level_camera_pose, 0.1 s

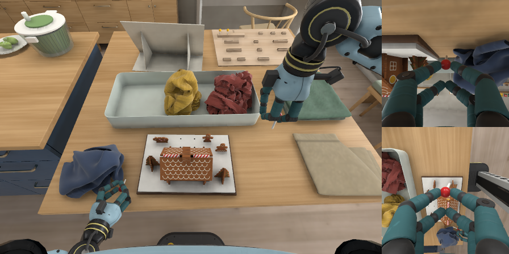R 197 336 275, 0 100 0, 0 0 -100, 12, tips 19 -14 131, 19 15 131, -19 7 128, -19 -7 129. L -245 617 177, 6 44 90, -100 0 6, 12, tips 19 15 130, 19 -14 131, -19 -7 128, -19 7 128. Base. Head 0 55. Camera 687, 0 82 57, 100 0 0
R549584319500600500500500400012t500500500i500500500m500500500r500500500 L439654294506544590400500506012t500500500i500500500m500500500r500500500 B500500500 E500500

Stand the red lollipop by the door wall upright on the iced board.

R549584319500600500500500400000t500507498i500490496m500498499r500502499 L440653297505560580400500506000t500494498i500509497m500501499r500499500
